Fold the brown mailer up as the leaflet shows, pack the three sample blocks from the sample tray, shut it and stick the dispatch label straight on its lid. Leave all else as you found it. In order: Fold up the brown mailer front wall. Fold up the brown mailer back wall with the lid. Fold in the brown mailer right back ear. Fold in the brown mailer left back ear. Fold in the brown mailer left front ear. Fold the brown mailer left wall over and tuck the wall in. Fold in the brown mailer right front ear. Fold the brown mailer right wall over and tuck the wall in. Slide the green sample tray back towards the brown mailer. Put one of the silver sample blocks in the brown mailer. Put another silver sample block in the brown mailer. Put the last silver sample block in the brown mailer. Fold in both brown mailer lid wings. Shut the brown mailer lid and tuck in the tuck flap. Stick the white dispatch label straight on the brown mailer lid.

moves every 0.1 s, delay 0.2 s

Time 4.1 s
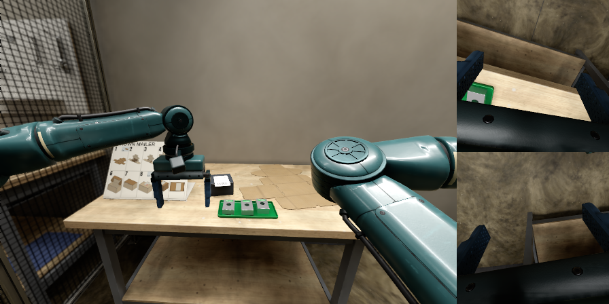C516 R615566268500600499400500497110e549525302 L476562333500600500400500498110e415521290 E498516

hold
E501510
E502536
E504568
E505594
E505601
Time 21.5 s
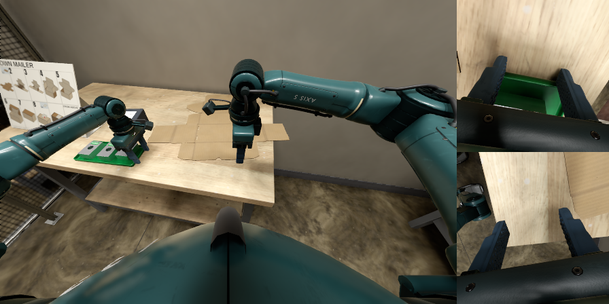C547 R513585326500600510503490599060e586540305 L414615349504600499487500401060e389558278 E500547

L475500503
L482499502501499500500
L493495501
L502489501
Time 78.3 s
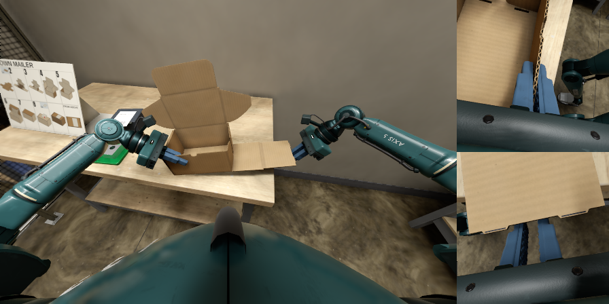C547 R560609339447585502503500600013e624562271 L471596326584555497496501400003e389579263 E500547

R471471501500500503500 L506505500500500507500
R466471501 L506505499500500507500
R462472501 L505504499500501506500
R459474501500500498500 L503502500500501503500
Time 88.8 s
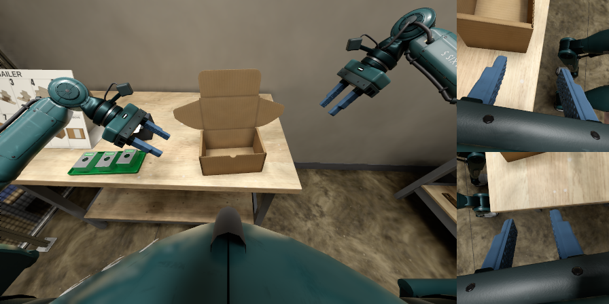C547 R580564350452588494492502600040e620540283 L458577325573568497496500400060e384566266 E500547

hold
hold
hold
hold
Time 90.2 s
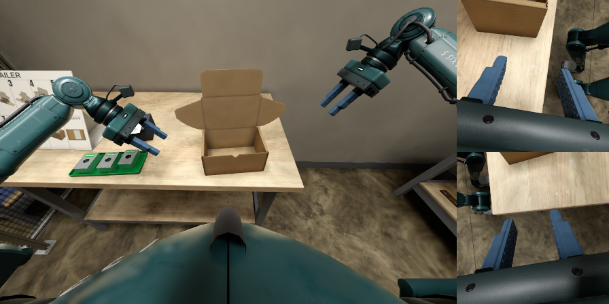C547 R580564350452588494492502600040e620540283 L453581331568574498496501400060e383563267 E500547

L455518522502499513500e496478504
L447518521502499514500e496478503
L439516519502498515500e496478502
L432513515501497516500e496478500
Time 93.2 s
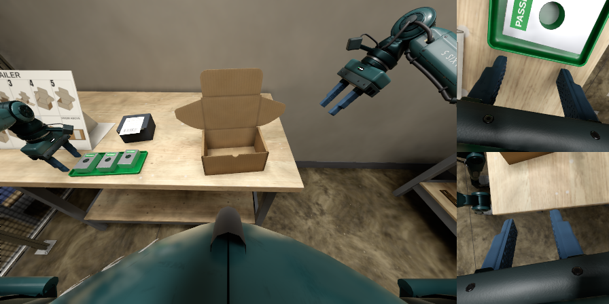C547 R580564350452588494492502600040e620540283 L357614338503600501504501400060e379542269 E500547

L523500502e498494498
L529500503500501500500
L532500504500502500500
L532500504
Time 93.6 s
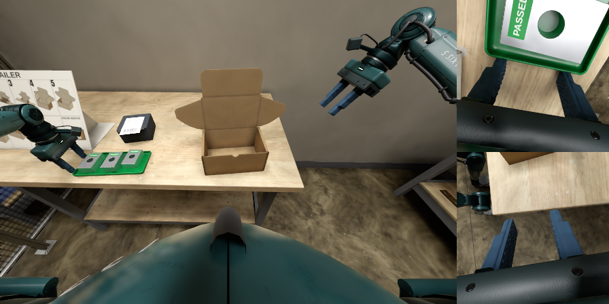C547 R580564350452588494492502600040e620540283 L364615339503600501504501400060e379541268 E500547

L532500504500501499500
L533500504500502499500
L533500504
L532500504
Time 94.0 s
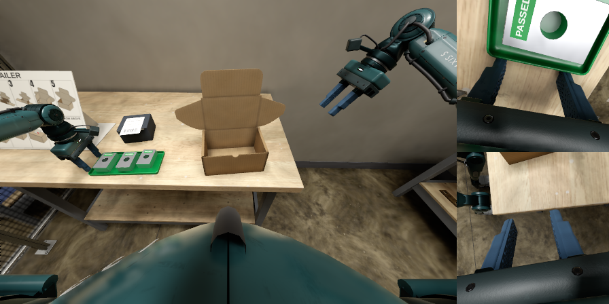C547 R580564350452588494492502600040e620540283 L378615341503600501502501400060e379540268 E500547

L531500504500501500500
L531500503500502499500e504497508
L526500502
L520500503500501500500
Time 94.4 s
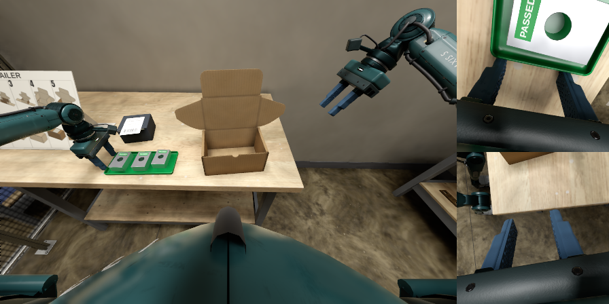C547 R580564350452588494492502600040e620540283 L390615342502600501501501400060e380540270 E500547

L510497502
L501493500
L496482500
L496471500
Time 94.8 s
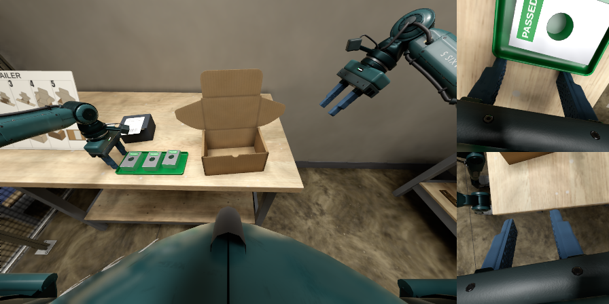C547 R580564350452588494492502600040e620540283 L399614343503600501499501400060e381539272 E500547

L504466500
L513467500
L524473500500501501500e503489504
L535480500500501502500e506490509
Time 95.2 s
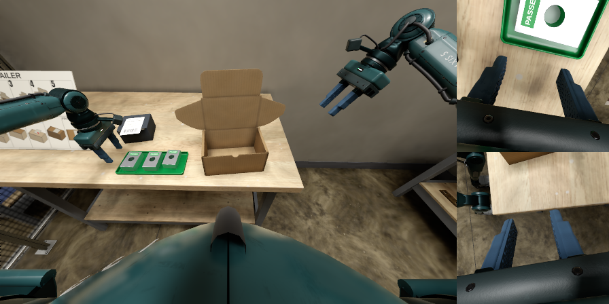C547 R580564350452588494492502600040e620540283 L399602343503600501499501400060e380535271 E500547

L541483499500501502500e509492514
L541484499499501502500e510492514
L528490500500501501500e507493509
L511497500
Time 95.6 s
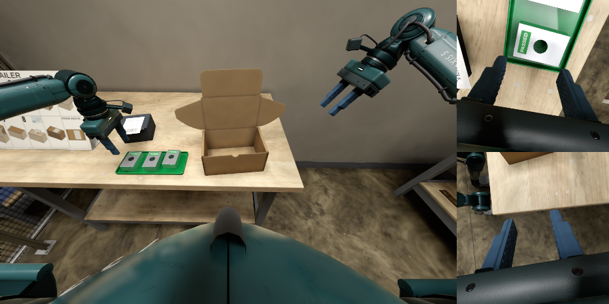C547 R580564350452588494492502600040e620540283 L415593343500600501497501400060e384531275 E500547

hold
hold
L495509499500500500533
L490519497
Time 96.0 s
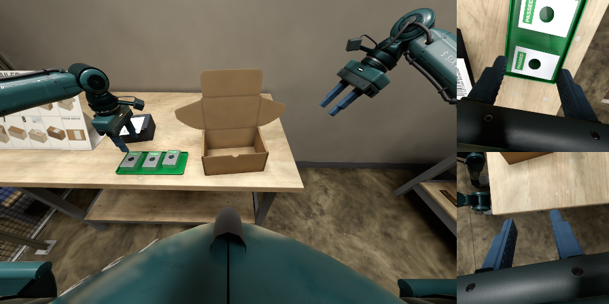C547 R580564350452588494492502600040e620540283 L420591342499600501497501400060e385530276 E500547

L487524496499501500500
L487523497
L489524497
L492525497
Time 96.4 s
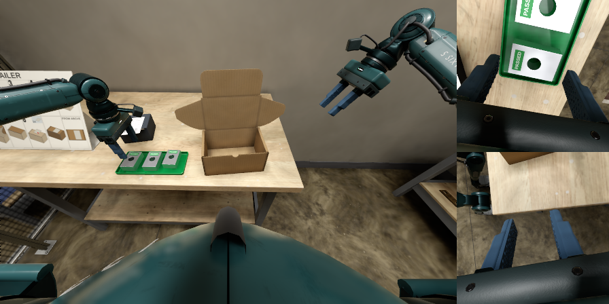C547 R580564350452588494492502600040e620540283 L415599341499600500496500400085e383534275 E500547

L495525499
L498524499
L499516500
hold
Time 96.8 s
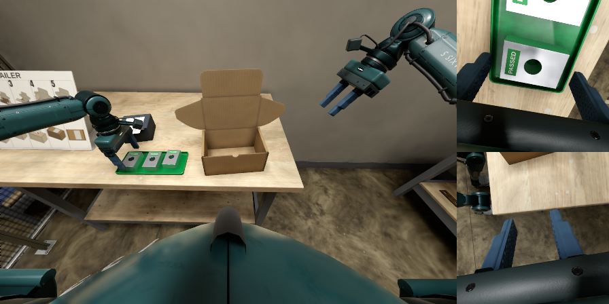C547 R580564350452588494492502600040e620540283 L412610341499600500496500400093e383538275 E500547

hold
L500500500500500500460
L500500500500500500460
L500500499500500500460
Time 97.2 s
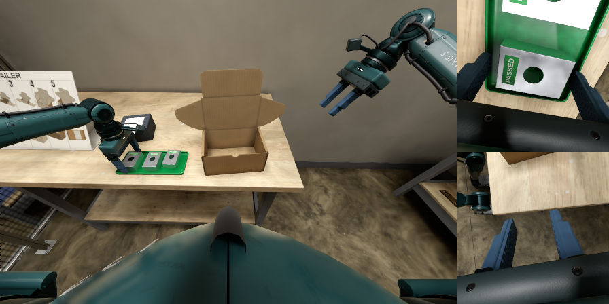C547 R580564350452588494492502600040e620540283 L412613341499600500496500400093e383538275 E500547

L501500499500500500460
L501500500500500500460
L500500500500500500490
L500498500500500500490
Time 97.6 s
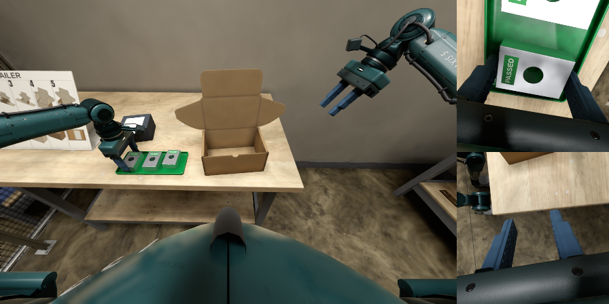C547 R580564350452588494492502600040e620540283 L412613341499600500496500400075e383538275 E500547

Re500501500 L500485501500500500490e499492498
L502471501501501500500e498486496
L514469497503504501500e498487496
L528475493504508501500e499493498
L539481491505512502500e501494501
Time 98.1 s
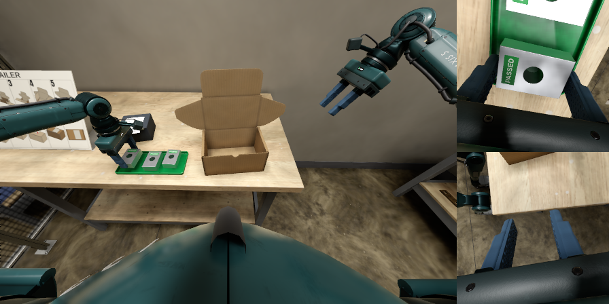C547 R580564350452588494492502600040e620540283 L413606341499600501495501400075e382535274 E500547

L546485490506513502500e505493507
L550486490506510502500e509491512
L551484492504507500500
L550483495501501499500
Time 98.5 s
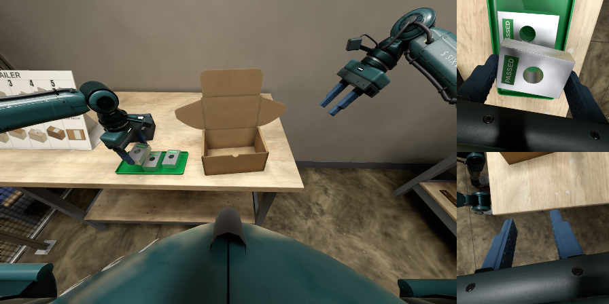C547 R580564350452588494492502600040e620540283 L431597336497599510478509403075e384531276 E500547

L550481497498495497500
L550480499497492496500
L550481501496490496500e531488527
L550485504496490497500e535489527
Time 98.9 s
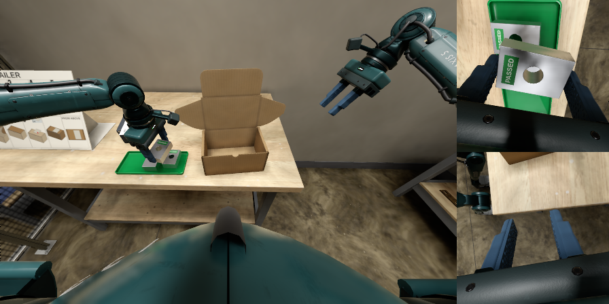C547 R580564350452588494492502600040e620540283 L453590334499599511479510403075e394527287 E500547

L550490507497490498500e539493527
L550498510497490499500e542498526
L550503514497490500500e548499525
L549506516497490501500
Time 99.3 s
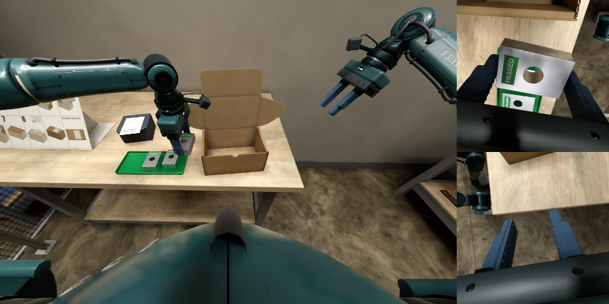C547 R580564350452588494492502600040e620540283 L472584336501600506493506400075e406524296 E500547

L546506515498491501500
L528504509499495500500
L509501503500498500500
hold
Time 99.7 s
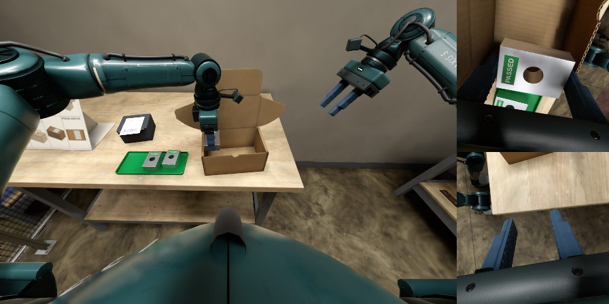C547 R580564350452588494492502600040e620540283 L495587342499600500508500400075e430526306 E500547

hold
L499515502
L498531503500501500500
L498539502
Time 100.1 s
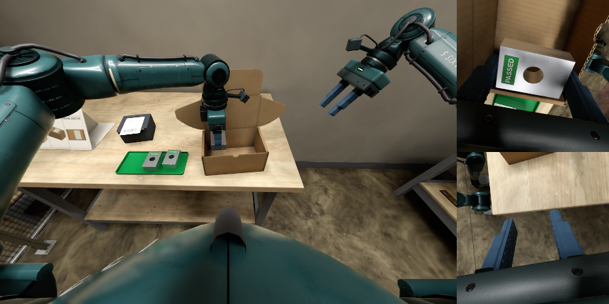C547 R580564350452588494492502600040e620540283 L496587343500600500509500400075e431526306 E500547

L499538501e502518502
L500535499e504515502
L500531499e502515501
L500523500e502512501
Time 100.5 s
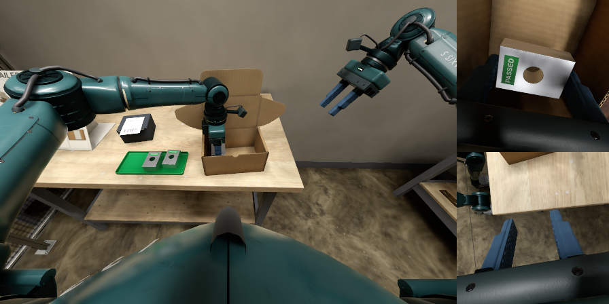C547 R580564350452588494492502600040e620540283 L495602344499600500509500400075e431534307 E500547

L500515500e501506500
L500507500e501502500
Le500503500
hold
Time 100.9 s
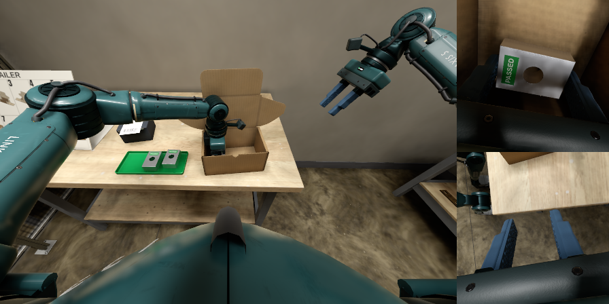C547 R580564350452588494492502600040e620540283 L495613344500600500509500400075e433538308 E500547

hold
L500500500
hold
hold
hold
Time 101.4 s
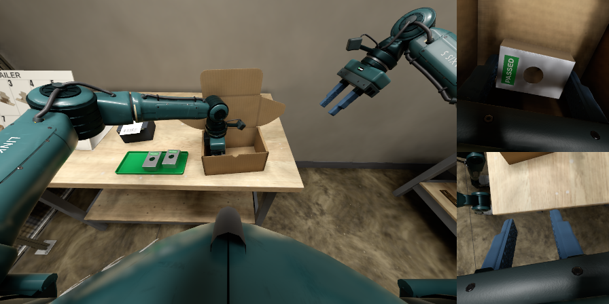C547 R580564350452588494492502600040e620540283 L495613344500600500509500400075e432539308 E500547

L500499500
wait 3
L500499500500500500510
L500500500
hold
hold
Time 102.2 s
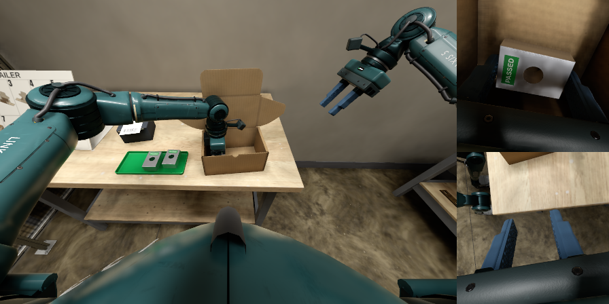C547 R580564350452588494492502600040e620540283 L495613344500600500509500400080e432539308 E500547

hold
L500493500
L500481499
L500467498
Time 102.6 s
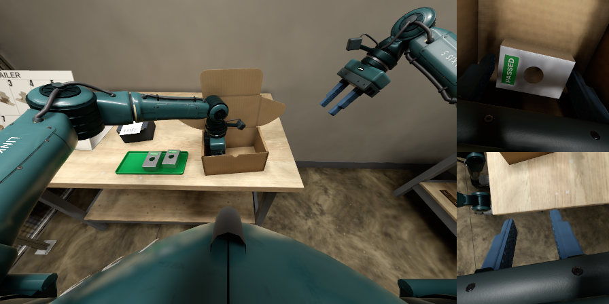C547 R580564350452588494492502600040e620540283 L495612344499600500509500400085e432539308 E500547

L500457497
L498454496e493474496
L494455494500501499500
L484460491500501498500
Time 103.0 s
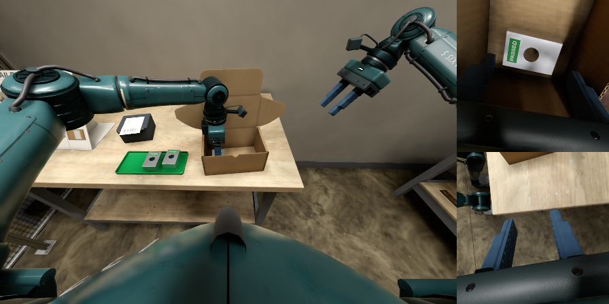C547 R580564350452588494492502600040e620540283 L495597343500600500509500400085e430533307 E500547

L473467488501502497500
L464477486500503496500
L459486486499503495500
L457496487498503495500
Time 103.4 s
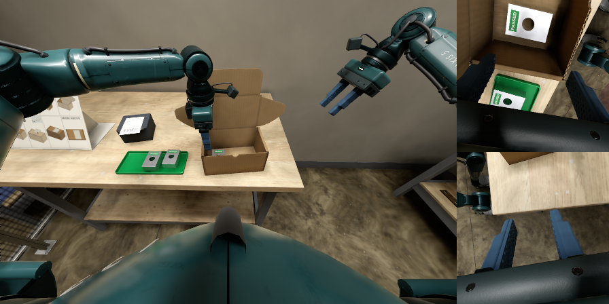C547 R580564350452588494492502600040e620540283 L484580337504600502505501400085e416524301 E500547

L455507489496503496500e461507476
L454514491495503497500
L454516494495502498500
L453517500497502500500
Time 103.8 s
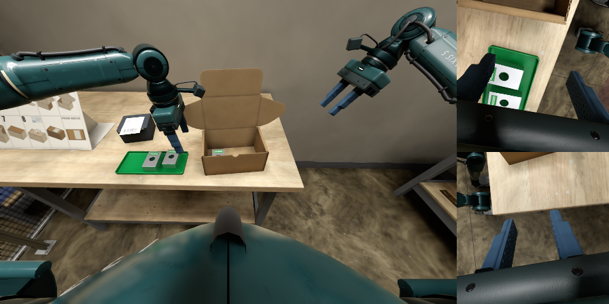C547 R580564350452588494492502600040e620540283 L465582333511599497501497400085e398527290 E500547

L454516508500501502500
L455515516503500504500
L456515522505500506500e491503490
L467511519505500505500e495500494
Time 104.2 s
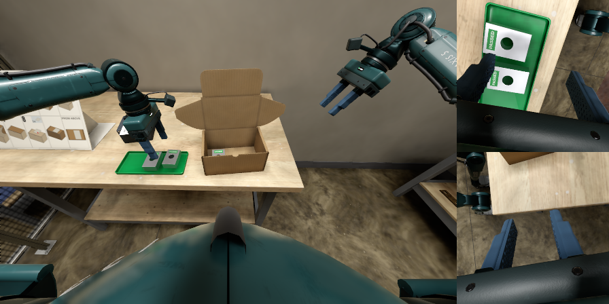C547 R580564350452588494492502600040e620540283 L447588334510599496499496400085e390531284 E500547

L485504509
hold
hold
hold
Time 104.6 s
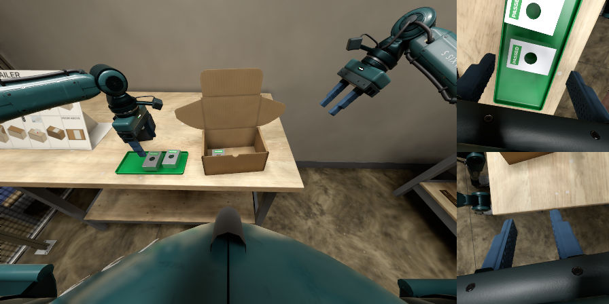C547 R580564350452588494492502600040e620540283 L436591340505600501499501400085e388532281 E500547

hold
hold
L501500500
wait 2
L500503500500500500508
L496517500
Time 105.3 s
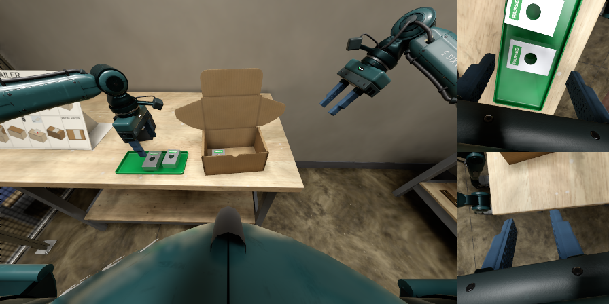C547 R580564350452588494492502600040e620540283 L436591340505600501499501400085e388531281 E500547

L492532500
L491537500
L493534500500501500500
L496529500
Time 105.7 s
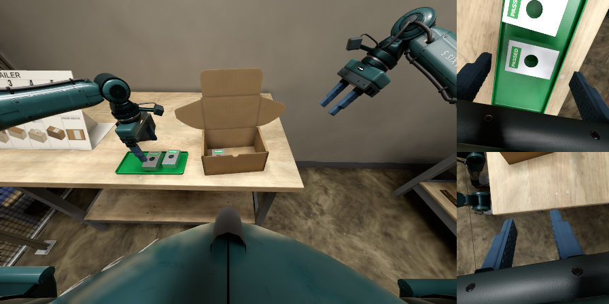C547 R580564350452588494492502600040e620540283 L434600340505600501500501400093e387536281 E500547

L498524500
L500514500
hold
hold
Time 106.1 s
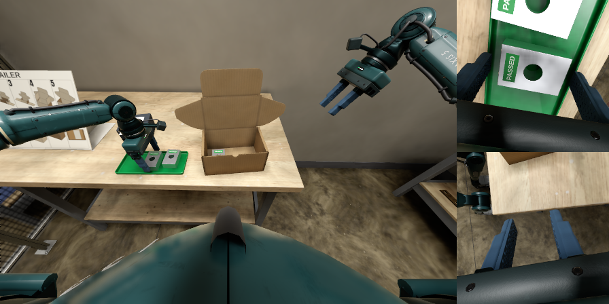C547 R580564350452588494492502600040e620540283 L433611341505600500499501400093e387540281 E500547

hold
L500501500500500500460
L500501500500500500460
L500501501500500500460
L500501501500500500460
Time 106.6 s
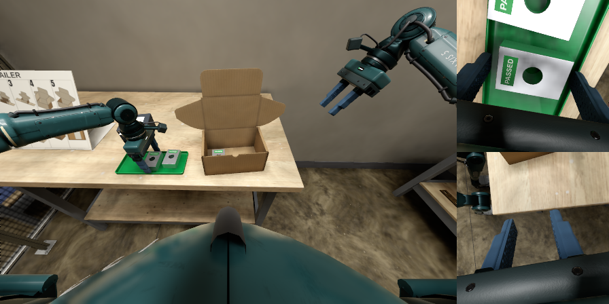C547 R580564350452588494492502600040e620540283 L433612341504600500499500400091e388540281 E500547

L500500501500500500490
L500500501500500500490
L500492501501500500490
Re500500500 L500478501e498489497
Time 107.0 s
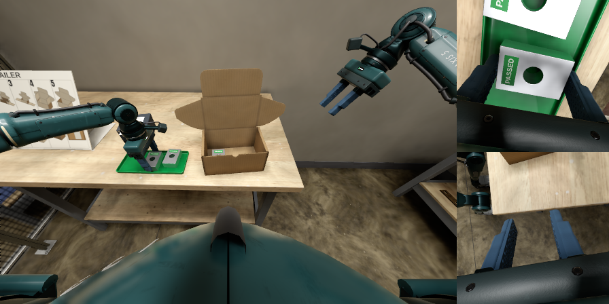C547 R580564350452588494492502600040e620540283 L433612341504600500499500400075e388540281 E500547

L507469498501500499500e497485496
L520469492501501497500
L532473488501502497500
L540476486502503498500
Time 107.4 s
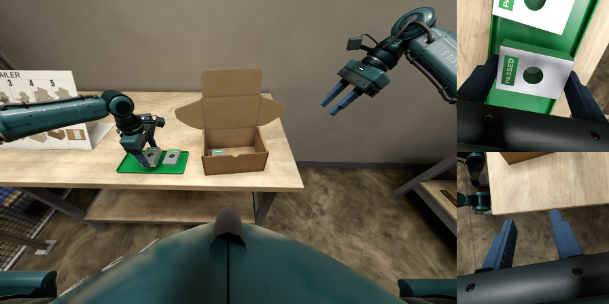C547 R580564350452588494492502600040e620540283 L435603340506600502498502400075e387536280 E500547

L543476488503504502500
L542474493504504508500e525482524
L541472499506505513500e535477530
L539470503507505517500e544475532
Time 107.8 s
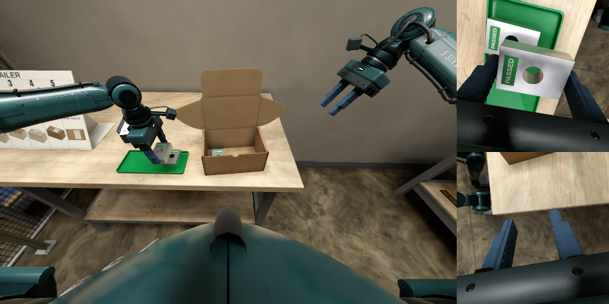C547 R580564350452588494492502600040e620540283 L452593334505600505493505400075e393530286 E500547

L540473505505504515500e549476530
L542480507503501511500e551481526
L545490508501498504500e547491521
L548500510498495496500e540502517
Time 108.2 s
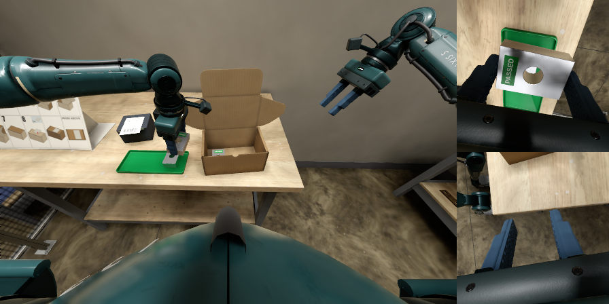C547 R580564350452588494492502600040e620540283 L467582335485598513486511402075e408523296 E500547

L550508512496492491500
L551512512496491488500
L553513512496490486500
L553513513495490486500
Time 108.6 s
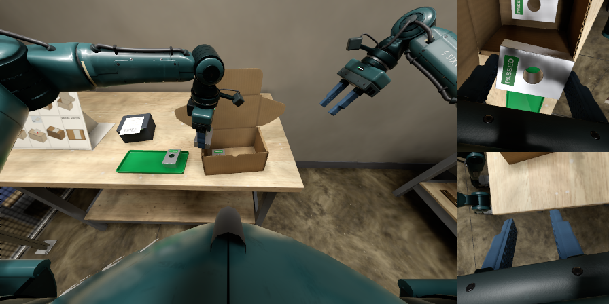C547 R580564350452588494492502600040e620540283 L491582340488599508495507400075e431524306 E500547

L541510511496492489500
L519505506e512506502
L504501501500499498500e502498500
L499499500
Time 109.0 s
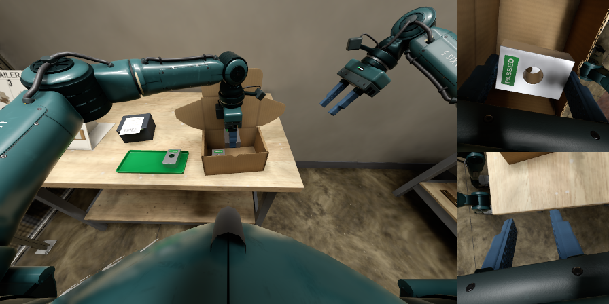C547 R580564350452588494492502600040e619540283 L509586344503600501508501400075e441530308 E500547

hold
hold
hold
hold
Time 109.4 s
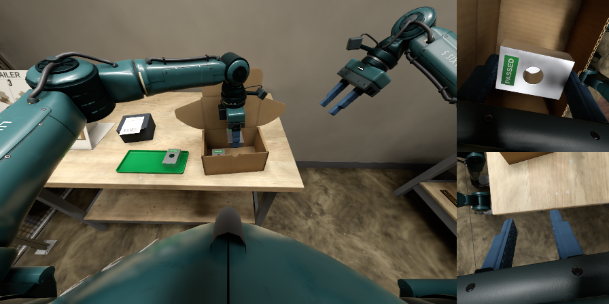C547 R580563350452588494492502600040e620540283 L510587345505600501509501400075e442530308 E500547

L499500500
hold
L499499500
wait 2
L499515500
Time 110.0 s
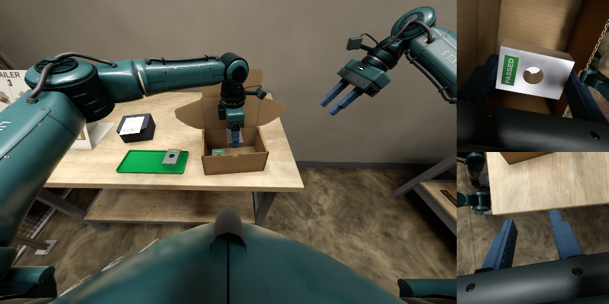C547 R580564350452588494492502600040e620540283 L510587345505600501509501400075e441530308 E500547

L499531500500501500500
L499539500
L500538500
L500535499
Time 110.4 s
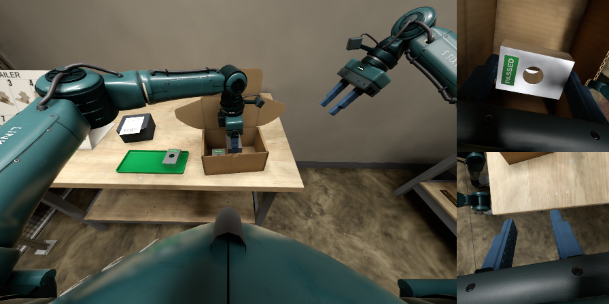C547 R580564350452588494492502600040e620540283 L509598345505600501508500400075e441536309 E500547

L500532500e503515500
L499524500e503508500
L500515499e502506500
L500506499
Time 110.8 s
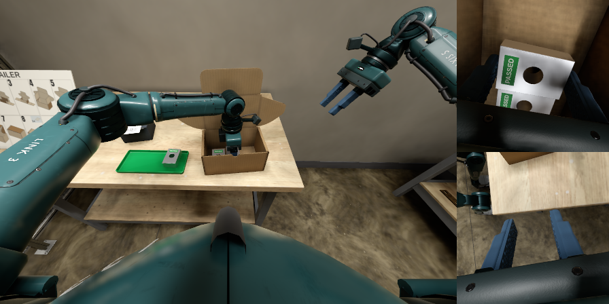C547 R580564350452588494492502600040e620540283 L509612345504600501508500400075e442542309 E500547

hold
hold
hold
L500499500500500500500
hold
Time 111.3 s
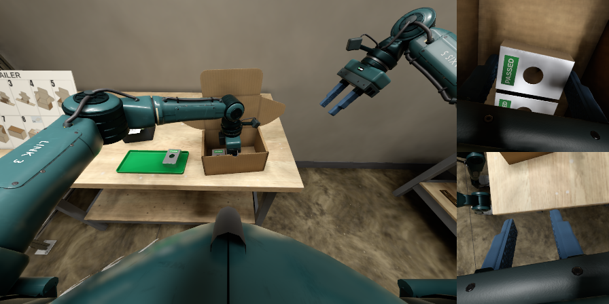C547 R580564350452588494492502600040e620540283 L509613345504600500508500400075e443543309 E500547

hold
hold
L500500500500500500510
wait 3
L500499500
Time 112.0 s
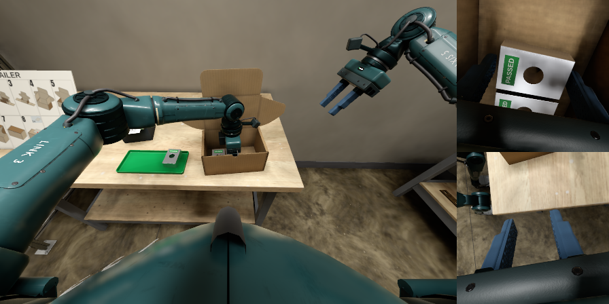C547 R580564350452588494492502600040e620540283 L509613345505600501508500400085e443543309 E500547

L500491500
L501478500
L501465498
L500457496
L497454494e491475498
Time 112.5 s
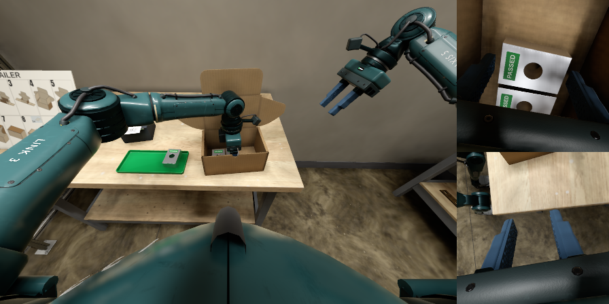C547 R580564350452588494492502600040e620540283 L509606345505600501508500400085e442539309 E500547

L493457491499501500500e488476497
L483466483498503499500e477480495
L473476476497504498500
L466483474496504498500
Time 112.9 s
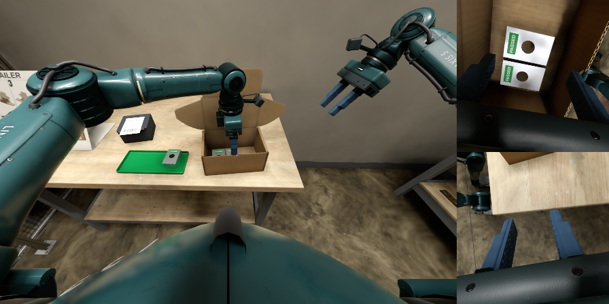C547 R580564350452588494492502600040e620540283 L508589342505600500507500400085e438531308 E500547

L462488474496504497500
L459493479496501495500
L456497487497498493500
L454501495498494491500
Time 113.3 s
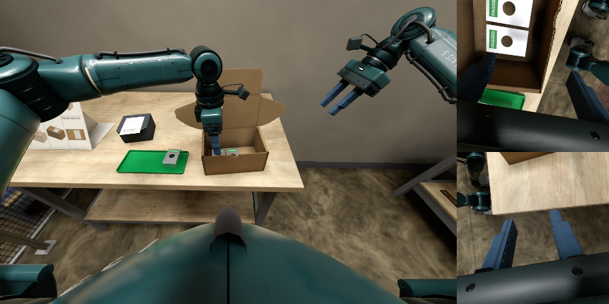C547 R580564350452588494492502600040e619540283 L492580330509599495501495400085e415528302 E500547

L453503501499491490500
L453505505500490489500e456510465
L454505507501490490500
L457509512501495493500
